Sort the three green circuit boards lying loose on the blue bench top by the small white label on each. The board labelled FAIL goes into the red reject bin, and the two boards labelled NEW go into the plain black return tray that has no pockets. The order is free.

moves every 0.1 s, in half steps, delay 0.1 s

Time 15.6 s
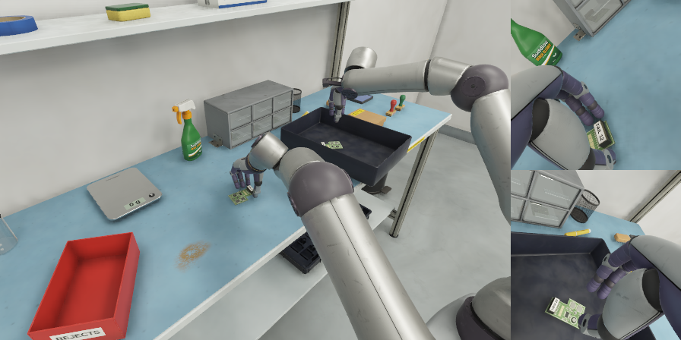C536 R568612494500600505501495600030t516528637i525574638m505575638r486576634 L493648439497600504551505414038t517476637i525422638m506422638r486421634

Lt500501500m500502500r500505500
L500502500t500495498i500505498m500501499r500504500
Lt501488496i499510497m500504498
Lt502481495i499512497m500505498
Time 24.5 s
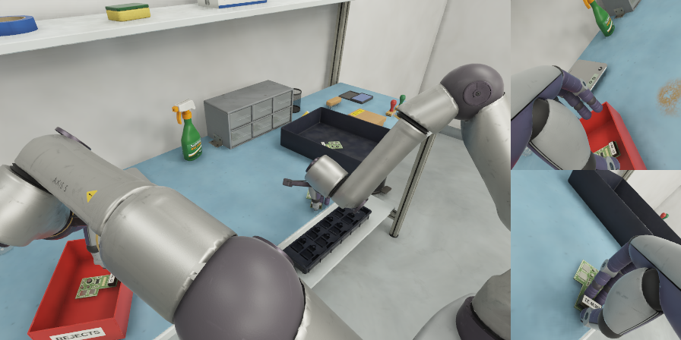C536 R543648419504599511528488595012t516536637i524564638m505565638r488558634 L429608346499600504520505402062t517488637i526409638m506409638r485409634

R500484500i499490496m500493497
R501466503i499489496
R509440511t501518493m500492496
R521424521
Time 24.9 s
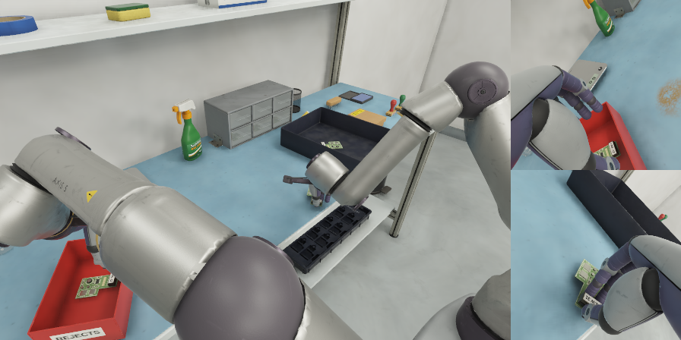C536 R543644419503599511528488595009t517540637i524566638m505566638r487560634 L429608346499600504520505402062t517488637i526409638m505409638r485409634

R536422538
R551428558
R562442569
R567456573
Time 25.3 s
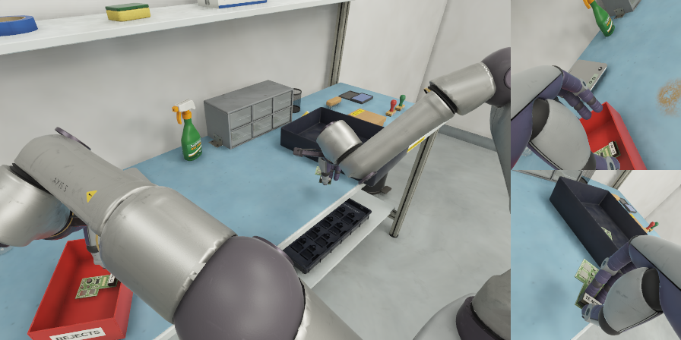C536 R552626429503599511528489595009t517540636i524565638m506565638r487560634 L429608346499600505520505402062t517488637i526409638m505409638r485409634

R572470579
R574480579
R575486582
R575490582
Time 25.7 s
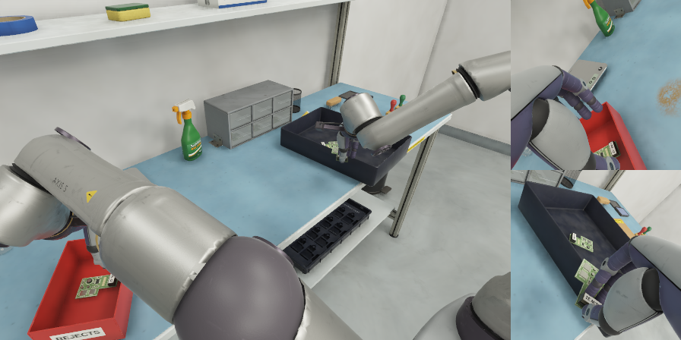C536 R566621444504599510528489595008t517540636i524565638m505565638r487560634 L429608346499600505520505402062t517488637i526409638m506409638r485409634

R575500582
R574510579
R573526577
R567544573
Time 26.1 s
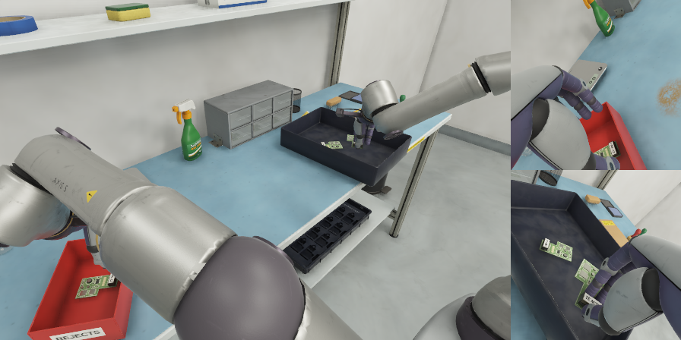C536 R584621464504599511528489595008t517540636i524565638m505565638r487560634 L429608346499600505520505402062t517488637i526409638m506409638r485409634

R555566561
R542582546
R525584527502500501500
R511574512
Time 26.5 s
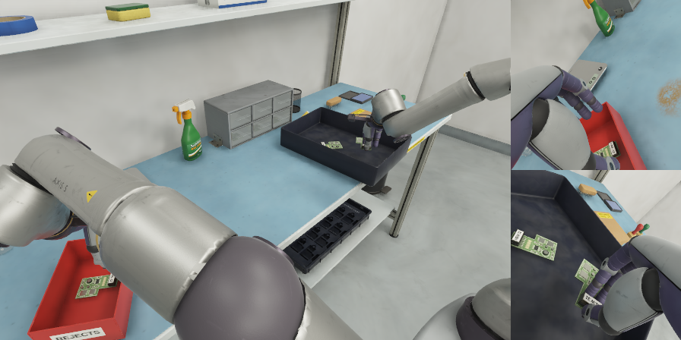C536 R595633476504599511528489595008t517540636i524565638m506565638r487560634 L429608346499600505520505402062t517488637i526409638m506409638r485409634

R501554503
R498536499
R499518497
hold
